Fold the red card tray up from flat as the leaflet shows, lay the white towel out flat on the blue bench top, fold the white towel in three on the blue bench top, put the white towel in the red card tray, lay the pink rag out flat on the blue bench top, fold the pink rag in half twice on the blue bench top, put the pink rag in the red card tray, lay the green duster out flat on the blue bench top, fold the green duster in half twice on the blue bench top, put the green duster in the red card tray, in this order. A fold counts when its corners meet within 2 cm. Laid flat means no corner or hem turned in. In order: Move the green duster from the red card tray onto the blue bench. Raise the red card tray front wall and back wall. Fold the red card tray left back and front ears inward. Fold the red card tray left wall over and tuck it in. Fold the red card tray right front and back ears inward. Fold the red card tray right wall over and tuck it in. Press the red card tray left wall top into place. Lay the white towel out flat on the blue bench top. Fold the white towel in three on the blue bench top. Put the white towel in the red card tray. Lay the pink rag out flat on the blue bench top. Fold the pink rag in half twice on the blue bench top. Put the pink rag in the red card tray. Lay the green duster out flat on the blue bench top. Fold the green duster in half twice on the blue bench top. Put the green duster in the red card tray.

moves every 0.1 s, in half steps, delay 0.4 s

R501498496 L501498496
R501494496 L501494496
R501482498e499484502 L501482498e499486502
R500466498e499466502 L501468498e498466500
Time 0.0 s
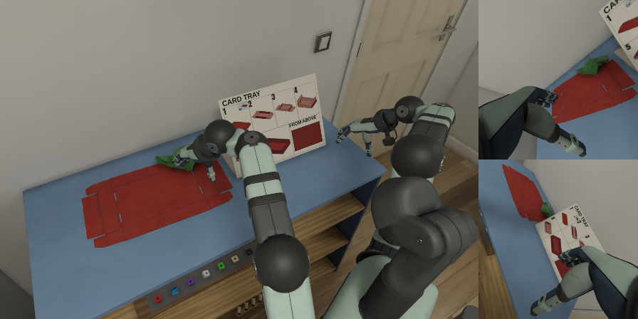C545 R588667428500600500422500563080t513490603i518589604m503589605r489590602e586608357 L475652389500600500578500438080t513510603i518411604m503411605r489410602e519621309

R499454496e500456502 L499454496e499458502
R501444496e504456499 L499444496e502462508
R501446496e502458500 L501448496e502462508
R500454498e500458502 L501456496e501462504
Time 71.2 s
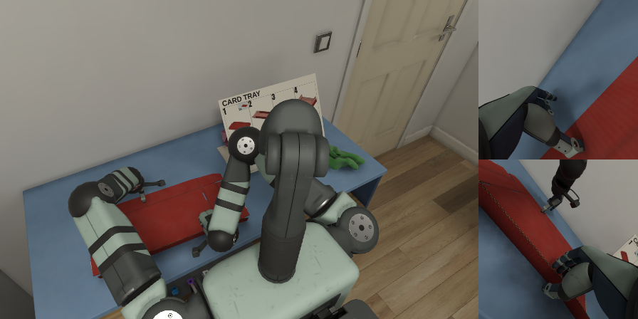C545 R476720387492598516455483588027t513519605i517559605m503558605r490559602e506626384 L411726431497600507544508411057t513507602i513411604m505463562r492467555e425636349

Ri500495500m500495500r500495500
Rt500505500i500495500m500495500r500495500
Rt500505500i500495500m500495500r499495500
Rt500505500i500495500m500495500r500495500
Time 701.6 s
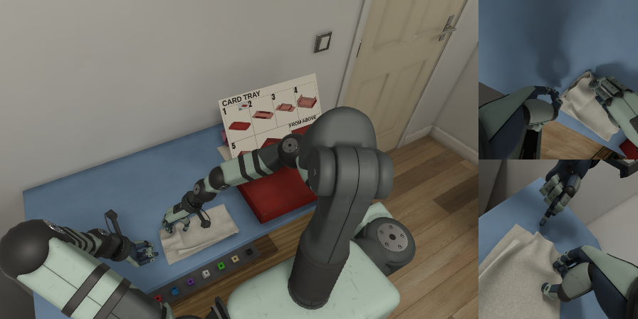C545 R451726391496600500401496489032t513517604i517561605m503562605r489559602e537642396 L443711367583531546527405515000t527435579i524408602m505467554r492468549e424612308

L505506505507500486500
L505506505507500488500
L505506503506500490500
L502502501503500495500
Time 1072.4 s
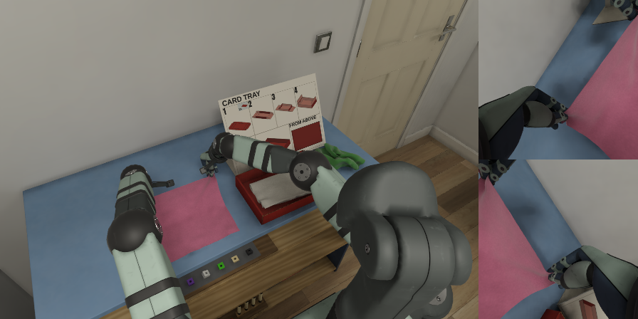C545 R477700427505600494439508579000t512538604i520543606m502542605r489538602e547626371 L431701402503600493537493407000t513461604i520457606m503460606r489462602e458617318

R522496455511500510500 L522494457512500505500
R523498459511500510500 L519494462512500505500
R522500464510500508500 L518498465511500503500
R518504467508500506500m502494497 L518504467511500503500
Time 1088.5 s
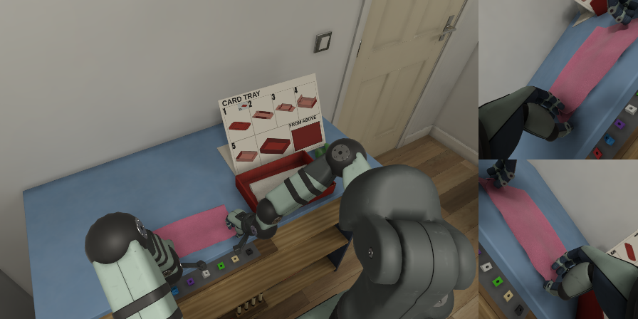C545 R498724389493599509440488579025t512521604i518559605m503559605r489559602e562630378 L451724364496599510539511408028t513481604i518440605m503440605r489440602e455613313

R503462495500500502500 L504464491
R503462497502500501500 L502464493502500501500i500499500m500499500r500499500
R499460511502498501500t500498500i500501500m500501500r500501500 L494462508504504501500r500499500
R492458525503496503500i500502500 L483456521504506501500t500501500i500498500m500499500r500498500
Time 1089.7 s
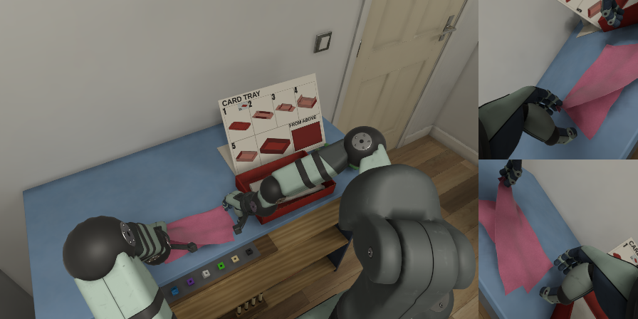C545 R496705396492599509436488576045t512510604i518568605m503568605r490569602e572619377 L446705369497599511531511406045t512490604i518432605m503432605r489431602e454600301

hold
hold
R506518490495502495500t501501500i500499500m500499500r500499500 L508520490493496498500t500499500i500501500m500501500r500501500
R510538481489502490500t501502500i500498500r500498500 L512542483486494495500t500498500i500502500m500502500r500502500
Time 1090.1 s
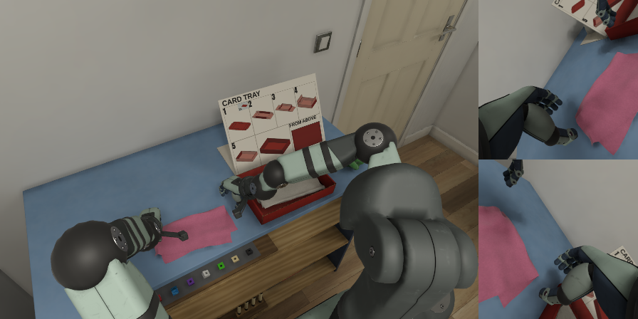C545 R494698401490599511433486573048t512509604i518570605m503570605r490570602e574616376 L443697374497599513527514405048t512491604i518430605m503430605r489430602e454598299

R511548479487502489500t501504500 L513550478484492496500t500496500m500501500
R511548479487502489500t501511499i500494500m500497500r500497500 L514548474484492496500t501489499i500506500m500503499r500502500
R513548478487502489500t500502500i500498500 L515546471484492494500t500498500i500502500m500503500
R513550476487502489500t500507500i500495500r500497500 L516546473484492494500t501492500i500505500r500502500
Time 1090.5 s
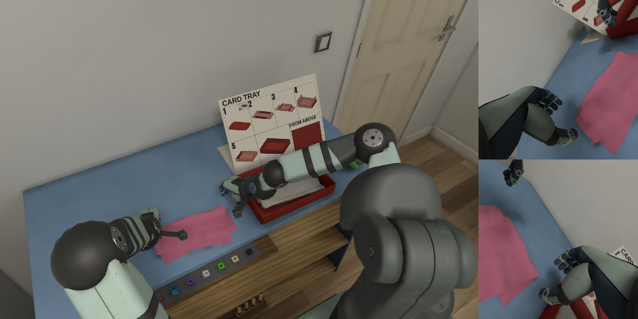C545 R495701400493599508434489574047t512509604i518569605m503570605r490570602e572618376 L444701372498599510529510405048t512491604i518430605m503430605r489431602e454600301

R511546479487502489500t499497500i500500501r500499500e482530509 L516546475484492496500t500502501i500500501m500500501
R510544481489502490500t499498500m500498500r500499500 L516542480484492496500t500499500i500501500m500501500
R505534488494502493500i500501500 L509532487t499504500i500499500
R501524496 L502522493
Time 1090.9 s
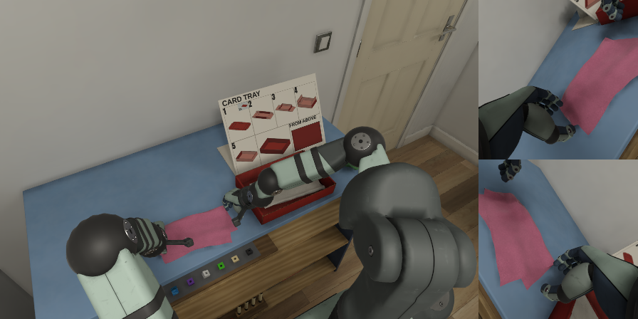C545 R497712395502600498435503576037t513516604i518565605m503567605r490567602e568622377 L447712367502600498535497406038t513484604i518435605m503433605r489433602e455604306

R501518498 L501518496500500500500t500502500
R501516498 L501520496
R502516500 L501518498
R503516497 L503516497
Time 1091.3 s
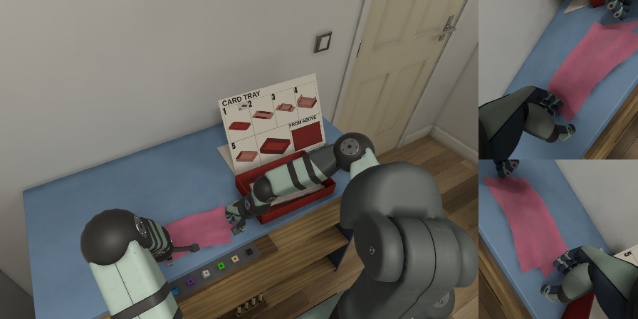C545 R499721392508599491436512576038t512514604i518565606m503565605r490566602e565627378 L449720363505599489539488409037t513485604i518435605m503434605r489434602e455608311

R506510490 L506510490
R508502483 L508504483
R511500479500500502500 L509500479
R511500479 L509498479
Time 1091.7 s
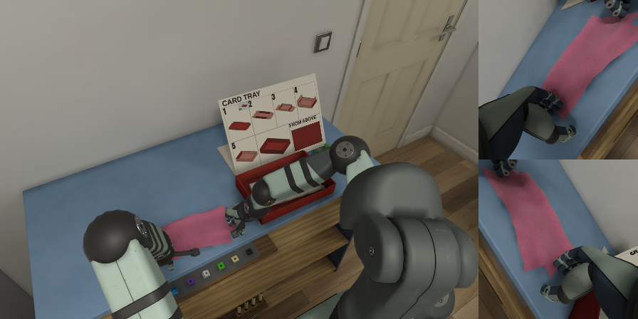C545 R499725392508599491436512576038t512514604i518565605m503565605r490566602e564629379 L449724363505599489539488409039t513486604i518435605m503434605r489434602e455611313

R512500481 L512498481502500501500
R510500483 L512500481
R512500481500500500500 L512500483
R512502481502500501500 L512500483502500501500
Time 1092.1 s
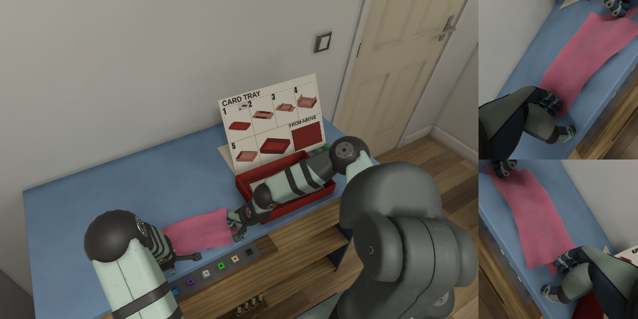C545 R501726389507599492436511576038t512514604i518565605m503565605r490566602e565629379 L451726360505599489539488408039t513486604i518435605m503435605r489434602e455610312

R512504481510500508500i499499500 L510502483509500504500
R510506483516500513500 L509504485518500508500
R509506485518500514500 L507506486523500509500
R509506485518500516500e504522507 L507506486523500509500
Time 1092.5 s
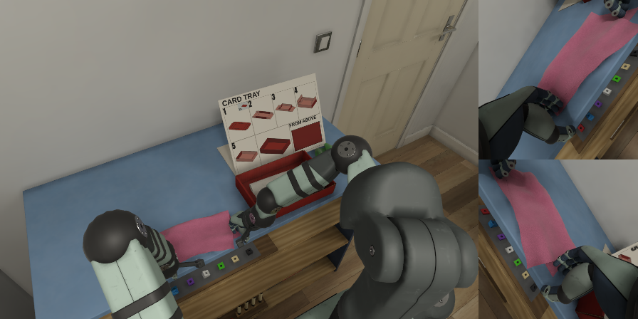C545 R503726385506599492436510576038t512514604i518565605m503565605r490566602e566628379 L453726356504599491539490408039t513486604i518435605m503435605r489434602e455610312

R506506484519500518500 L507508486523500511500
R507506486518500516500i501500501 L509508485523500511500
R507506486520500516500i501500500 L508508483523500509500
R507506486520500516500m500500501 L506506484523500509500
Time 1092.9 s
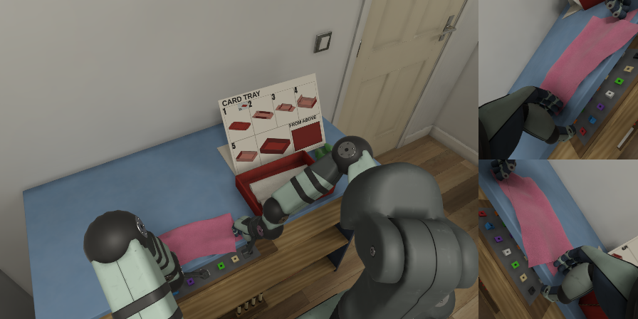C545 R504727383497600504436495576038t512514604i517565605m503565605r490566602e567630380 L455727354499600504539505408039t513486604i518435605m503435605r489434602e454612313

R506506484518500516500 L506506484523500511500m500502500
R508506483518500516500 L507508486523500511500
R510506483518500516500 L507508486523500509500
R511506485518500516500 L507506488521500509500e580550554
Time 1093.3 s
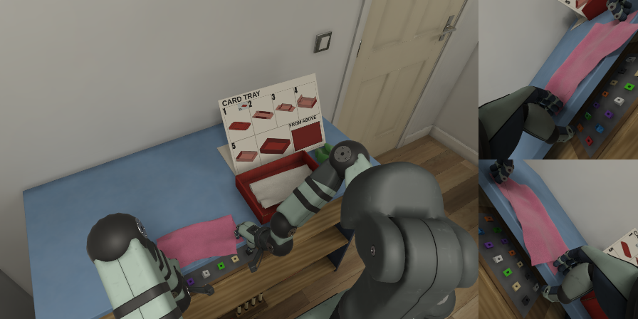C545 R505728381484597519438476574038t512514604i518565606m503565605r490566602e565636381 L456728351491597522538524410039t513486604i518435605m503434605r489434602e452619316

R506502490511500510500m501498499 L506504492514500505500
hold
hold
hold
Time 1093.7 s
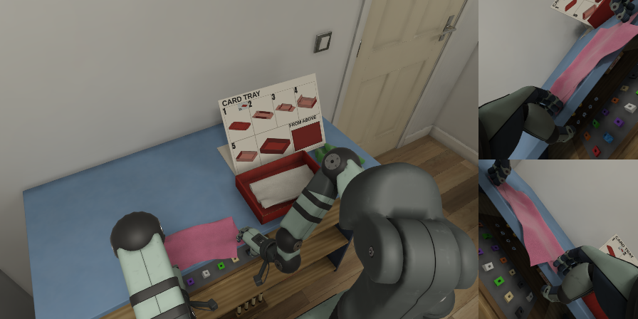C545 R507729378473591532442458570039t512514604i518565605m503566606r490566602e560641380 L457729349484591538535541416039t513486604i518435605m503435605r489434602e465629326

Rm499500500
Lm501501501
R500498500t500503500i500497500m499497500r500497500 L500498500t500497500i500503500m500503500r500504500
R497496503i500499500m500499500r500493500 L499496504t500498500i500501500m500501500r500506500
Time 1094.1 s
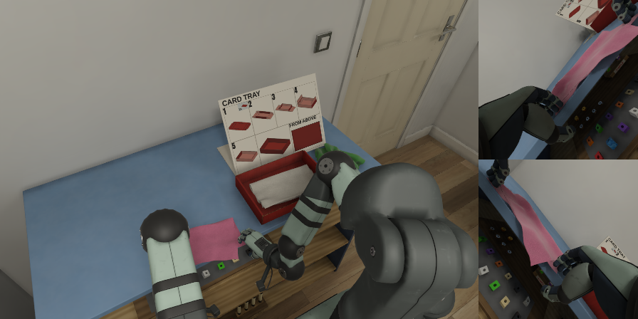C545 R507729377471589535443455568038t512514604i518565605m504564605r490566602e559641380 L457729349483589542535545418039t513486604i518435605m503435605r489434602e467631328

R495496503t501507500i500496500m500498500 L500496506t500493500i500504500m500502500
R495496503t500501500i500498500m500498500r500499500 L498494507t500498500i500502500m500503500r500501500
R493494504t500503500i500496500m500495500r500498500 L500492506t500496500i500505500m500506500r500503500
R493494504t500503500i500496500r500495500 L500494506t500497500i500504500r500505500
R495494503t500507500i500493500m500493500r500491500 L499496504t500493500i500507500m500507500r500509500
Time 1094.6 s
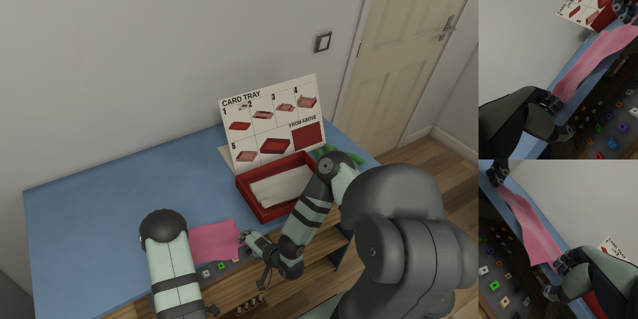C545 R506729378471589534443455568034t512516604i518563605m503563605r490562602e559640379 L457729349483589542535545418035t513484604i518436605m503436605r489438602e466630327

R494494501t500509500i500491500m500494500r500495500 L500494506t500491500i500509500r500505500
R494494501t500503500i500495500r500495500 L500492506t500496500i500504500m500505500r500505500
R496494501t500503500i500495500m500495500r500495500 L500494506t500497500i500505500m500505500r500505500
R498496500t500503500i500495500m500495500 L501496504t500497500i500505500m500505500r500505500
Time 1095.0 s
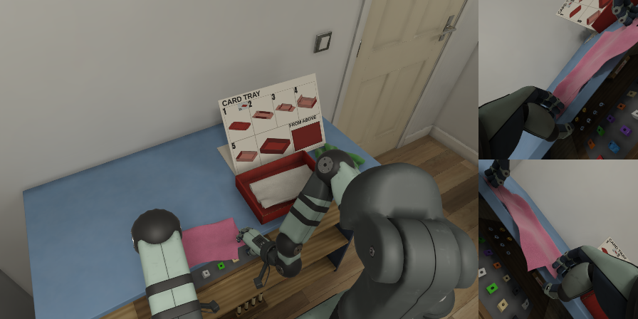C545 R505728380471589535443455568026t513520604i518558605m503559605r490557602e558639379 L456728351483589542535545418026t513480604i518441605m503442605r489442602e464628326

Rm500495500r500495500 Lm500505500r500506500
Rt500504500i500495500m500495500r500495500 L500498498t500496500i500505500m500505500r500506500
Rt500504500i500495500m500495500r500495500 Lt500496500i500505500m500505500r500506500
Ri500495500m500495500r500495500 Lt500496500i500505500m500505500
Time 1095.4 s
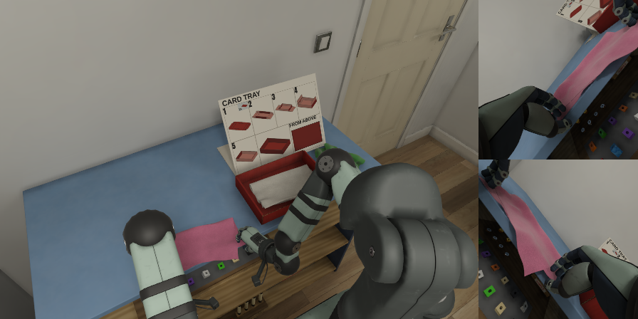C545 R504727380471589534443455568013t513526604i518551605m503552605r490550602e559638379 L456727353483589542535545418013t513474604i518448605m503448605r489449602e461627324

R501498498t500504500i500494499m500494500r500495500 Lt500496500i500505500m500505500
Rt500504500i500493498m500494499r500495500 Lt499496500
Rt500505500m500493499r500495500 Lt499496500i500504499m500505500r500503500
R501502498500500500500t500506500m501498499 L501500498t500495500i500505498m500506499r500504500
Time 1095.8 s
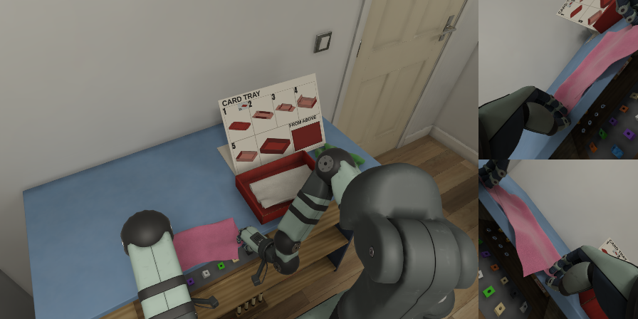C545 R504727381471589535443455568004t513530604i518546606m503547606r490545602e558638379 L456727353483589542535545418003t513469604i518454606m503454605r489456602e461627324

Rt500508500 Lt500494500
Rt500506498i499499500m501495498 Lt500493500m500502499
Rt500511496i499495499m500492498 Lt501494498i499503499m501503498
Rt500512495i498493497m500492497 Lt502488496i498507497m501506497
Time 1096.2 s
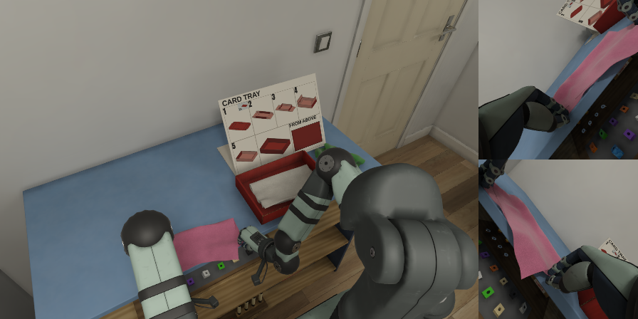C545 R503727381470589535443454568000t513531605i519541605m502544607r490539603e558638379 L456727353483589542535545418000t512466605i518458606m503457606r489459603e461626324

Lt502488496
Rm501493497
hold
hold
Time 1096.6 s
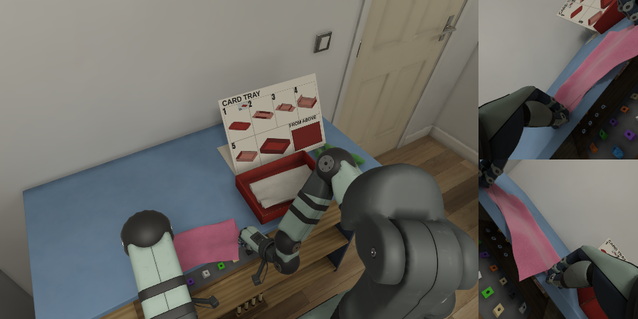C545 R503727381470589535443454568000t513533605i518542606m503544607r490538602e558638379 L456726353483589542535545418000t512464605i519457606m503458606r489461602e461626324

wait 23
R499496496t502515495i500491497m501493497 L500496500t502486495i499510496m501507497
R499490496t502520492i499488496m501491496r500501500 L500490500t503480492i499513495m501508496
R501490498t502514494i500492497m501496497r500503500 Lt502487495i499508497m500504498r500498500
R501496496t501507498i500497499m500499498r500504500 L499498496t502494497i500505498m500501498r500497500
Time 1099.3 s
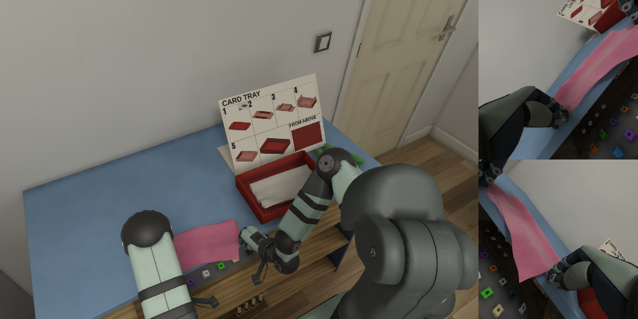C545 R504727381470589535443454568000t512534605i517542605m503543607r490538602e558637379 L456726353483589542535546418000t512463605i518458605m503459606r489461602e461626324

R501500496t501498500i502504500m500505499r500507500 Lt502504499i502499499m500493500r500493500
R501504498t499500500i500501500m500502499r500504500 L501502496t502500499i501500500m500498499r500498500
R503504497t500496500i500504499m500505499r500506500 L501504496t501502500i501496501m500496500r500496500
R503502497t500499500i500501499m500501500r500502500 L501504496t501499500i501497500m500499500r500499500
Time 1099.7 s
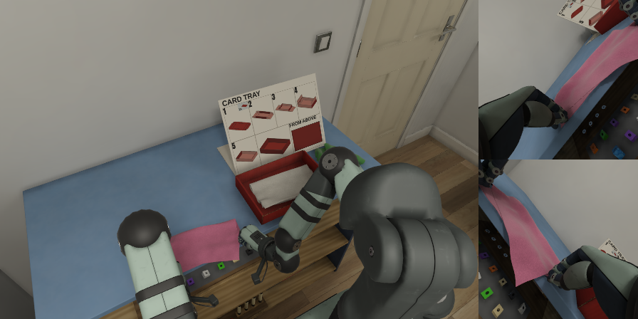C545 R503725381471589535443455568000t513535605i518543606m503542606r490540602e561638380 L456725353483589542535545418000t511463605i517458605m503460606r489460602e461625323

R504502499t500495499i500505498m500504500r500505500 L500504494t501502500i500492501m500496500r500495500
R504502499t500499500i500502500m500501500r500502500 L502504493t501499500i500496501m500499500r500499500
R501502496t500496500i500504501m500504500r500505500 L502504493t501503500i500491501m500497500r500496500
R501502496t500494500i500506501m500507500r500507500 L502502493t501506500i500489501m500494500r500494500
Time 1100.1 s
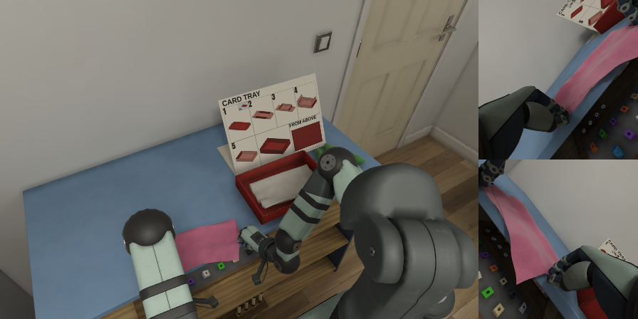C545 R504726381470589535443455568001t512532605i518546605m503546605r490546602e559638379 L456726353483589542535545418000t511467605i518459605m503456605r489456602e462626324

R501502496t500490500i500509500m500510500r500509500 Lt501509500i500490500m500491500r501492500
Rt500489500i500511500m500511500r500509500 L501500498t500511500i500489500m500489500r500489500
Rt500488500i500512500m500511500r500510500 Lt500512500i500487498m500489500r500488500
Rm500508500r500509500 Lt500511500i500487499m500489500r500490500
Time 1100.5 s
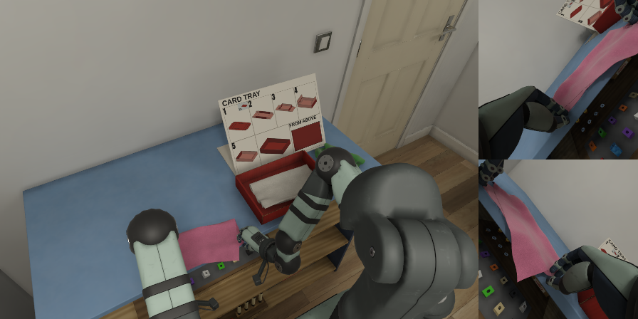C545 R504727381471589535443455568009t512529605i518550605m503550605r490551602e558637379 L456727352483589542535545418003t512469605i517454606m503452605r489452602e464627325

Lr500493500
hold
Lr500498500
hold
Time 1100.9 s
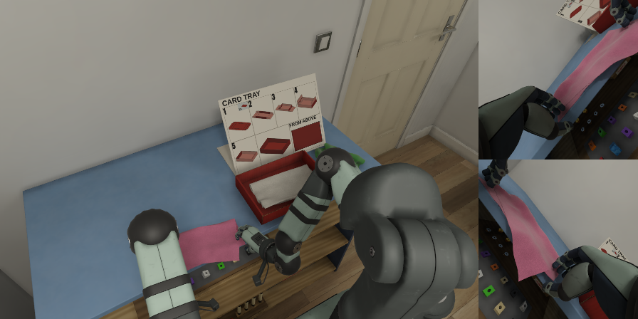C545 R504727380471589535443454568035t512516604i518564605m503563605r490563602e558638379 L456727352483589542535545418030t512482605i517440606m503439605r489438602e463627325

R503498497
R508500492 L501500496
R510504489 L501504496
R507506494 L501506496
R503506497 L500506498
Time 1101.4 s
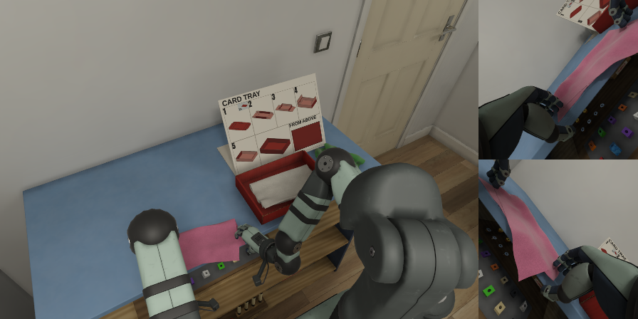C545 R505727380471589535443455568038t512514604i518565605m503565605r490566602e558638379 L456727352483589542535545418038t512486605i517435606m503435605r489435602e463627325

R501506496 L500506498
R501506496 L501506496
R503506497 L501506498
R503504495 L501504498
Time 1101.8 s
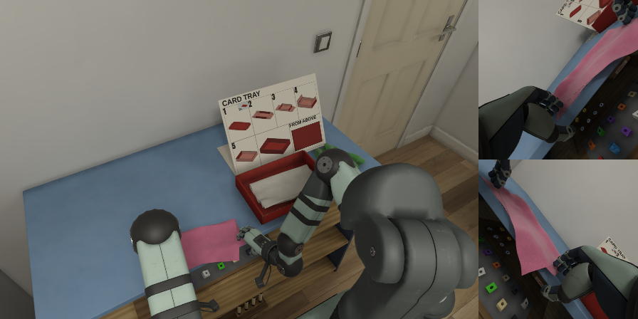C545 R506729379470589535443454568038t512514604i518565605m503565605r490566602e557638379 L456728351483589542535545418038t512486605i517435606m503435605r489435602e464629326

R502504493 L502502493
R502504493i500499500 L504502491
R504504493i500498500 L504502491m500502500
R504504493m501497500 L504504491
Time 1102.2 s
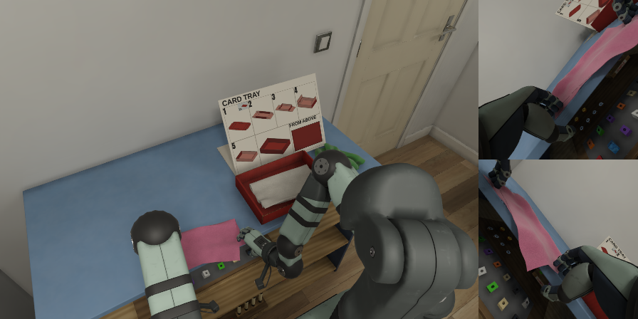C545 R506730379470589535443454568039t512514604i518566605m503566605r490566602e556639378 L456730351483589542535545418039t512486605i517435606m503434605r489435602e464630326

R504502493i500497500 L505502488i501501499
R504502493i499496500m501496500 L505502488m501503500
Rm500496500 Lm501504500
Rm500496500
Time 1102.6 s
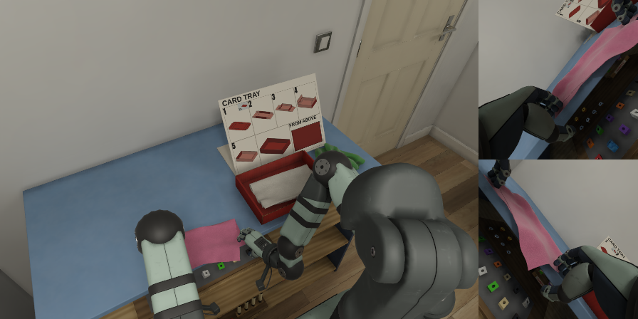C545 R507730378470589535443454568041t512514604i518567605m503567605r490566602e557640379 L457730350483589542535546418040t512486605i517434606m503433605r489435602e466631327

R501504496i500497500m500495500 Lm500505499
Ri500497500
Rt500503500i500496500m500498500r500497500 L502502500t500497500i499502501r500503500
R498502499t501504500i500497500r500494500 L500500502i499500501m500501500r500505500
R496502499t500501500i500498500m500499500r500499500 L499498502t501493499i499503500m500502500
R496500501t500503500i500495500r500498500 L497498505t500498500i500502500m500502500r500502500
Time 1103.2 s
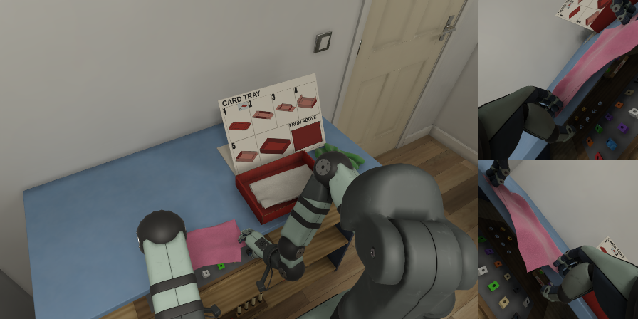C545 R507730378470589536443454568039t512514604i517565606m504567606r490566602e558641379 L457730349482589542535546418039t512486605i518435605m504434605r489435602e466631327

R494498501t500504500i501494500r500496500 L498496507t500496500i500505500m500505500r500503500
R492498502 L497496505t500497500i500505500r500505500
R495498503t500504500i500493500r500495500 L497496505t500496500i500505500m500507500r500505500
R497498503t500504500i500493500r500495500 L497496505t500495500i500505500m500504500r500505500
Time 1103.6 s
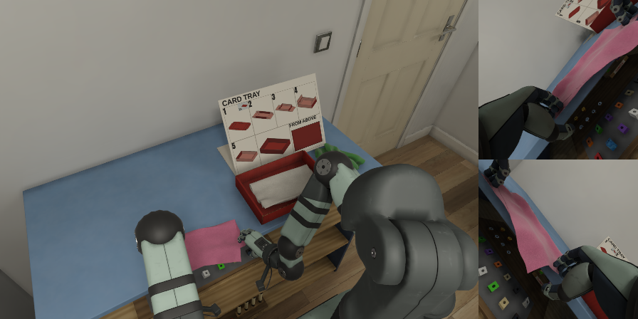C545 R506729378470589535443454568036t513516604i517564606m504566606r490563602e558640379 L457729350483589542535545418032t513481604i517437605m504436605r489439602e465630327

R494496501t500506500i500493500r500495500 L497496505i500505500m500506500r500505500
R494496501t500504500i500493499r500495500 L497496505t500496500i500505500r500505500
R496498501t500504500i500492499r500495500 L499496504t500496500i500505500m500504500r500505500
R496496501t500504500r500495500 L499496502t500495500i500505500m500504500r500505500
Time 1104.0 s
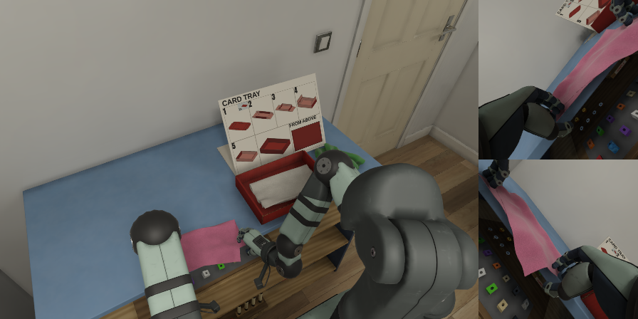C545 R505729379470589535443454568028t513521605i518558606m504566606r490556602e557639379 L457729351483589542535545418023t513478605i517443605m504442605r489444602e464629326

R496496501t500504500i500494500r500495500 L499496502t500495500i500505500m500504500r500505500
Rt500504500i500494500r500495500 Lt500495500i500506500m500504500r500506500
Rt500504500i500494500r500495500 Lt499495500i500506500m500505500r500506500
R500500498t500504500i500493499r500494500 Lt499495500i500506500m500505500r500506500
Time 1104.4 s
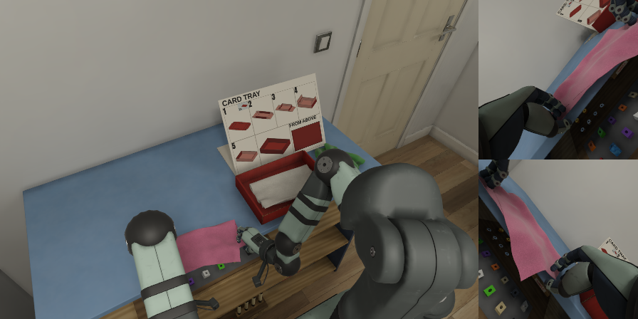C545 R504728380470589535443454568019t513526605i518551606m504566606r490550602e558638379 L456728352483589542535545418012t513473605i517449606m504447605r489450602e462628325

Rt500504500i500492498r500494500 Lt500494500i500508499m500505500r500506500
Rt500505500i500496499r500494500 L500502498t500493500i500509498m500505500
Rt500505500 L500502498t500491499i500505499m500506500
R501504498t500505500 L500502498t500493498m500502499
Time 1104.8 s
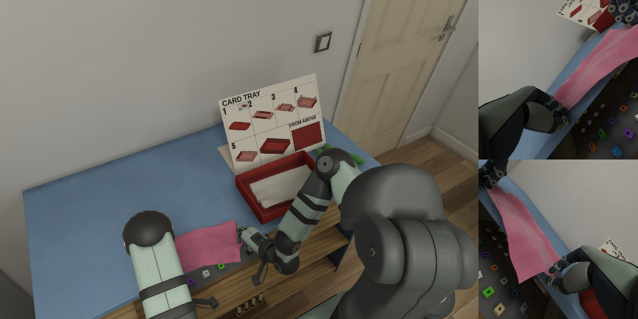C545 R504727381470589535443454568013t513531605i518547606m504566606r490544603e558638379 L456727353483589542535545418004t513469605i517453607m504452605r489457603e462627324

R501504498t500506499 Lt501487497i499507498m500505498
Rt500506499i499496499m500499499r500503500 Lt502484495i499510496m500506497
Rt500506498i499493498m500497499r500509499 L500502498
Rt500508497i499492497m500497499 Lt502483495
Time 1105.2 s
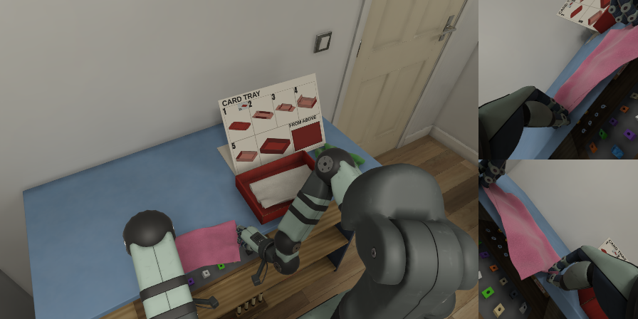C545 R504727381470589535443454568008t513535605i518546606m504566606r489539603e557637379 L456727353483589542535546418000t512467606i518456606m503454607r489461603e462627324

Ri499491497m500497500r500506500
Rt501508497
Rt501509497i499491497
Rm500499500
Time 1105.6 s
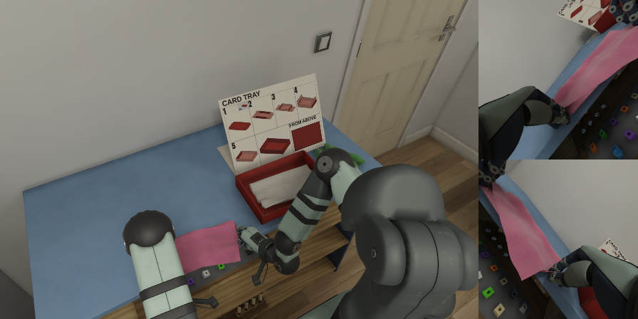C545 R504727381470589535443454568005t513537605i518546607m504563605r489545602e557637378 L456727353483589542535546418000t512467606i518459605m503457605r489461603e462627324

Rr500499500
R502496500i500490497 L500496500
R500484502497500497500t501509497 L499486502496500499500
R497476505497500497500 L497478503496500499500
